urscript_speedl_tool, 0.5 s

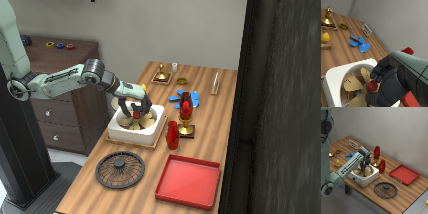R -130 802 1039, 5 100 1, 96 -5 27, 36, tips 19 28 148, 31 84 150, 8 84 150, -13 48 80. Base. Camera 897, -2 60 80, 100 4 0

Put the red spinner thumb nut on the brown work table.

speedl(in_tool([0.000, 0.000, -0.001, 0.00, 0.00, -0.05]), a=5)
rq_move(236)
set_thumb([0.002, 0.014, -0.003])
set_index([-0.002, -0.012, -0.001])
set_middle([0.000, -0.013, -0.002])
set_ring([0.000, 0.000, 0.000])
set_base([0.000, 0.000, 0.000])
